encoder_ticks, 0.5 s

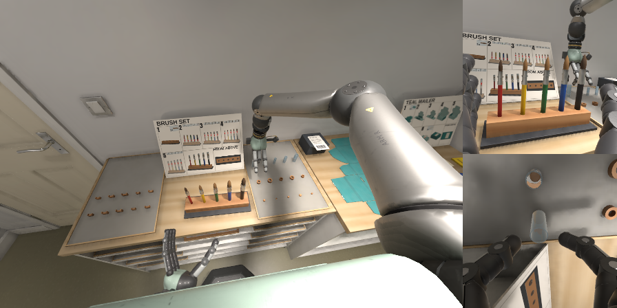R joints 97 21 -125 68 -62 18 -41, 637 -210 88, -1 0 -100, -100 -1 1, 39, tips 0 -29 145, 23 103 129, 0 28 146, -23 101 131. L joints -62 -8 2 120 -40 44 67, 269 94 164, 90 -32 31, -33 -94 0, 126, tips 0 76 145, 23 -74 147, 0 -74 147, -23 -74 147. Torso joints 834. Base. Head -8 48. Camera 132 -12 699, 66 -9 -75, -14 -99 0
3155,2285,624,2819,1344,2258,1582,39,0,-29,145,23,103,129,0,28,146,-23,101,131,1344,1952,2072,3409,1597,2554,2812,126,0,76,145,23,-74,147,0,-74,147,-23,-74,147,834,0,0,2048,1957,2595

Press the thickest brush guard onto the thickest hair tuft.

3129,2278,620,2801,1364,2245,1580,39,0,-29,145,23,102,129,0,28,146,-23,104,128,1345,1952,2072,3409,1597,2554,2812,126,0,76,145,23,-74,147,0,-73,147,-23,-73,147,834,0,0,2048,1957,2595
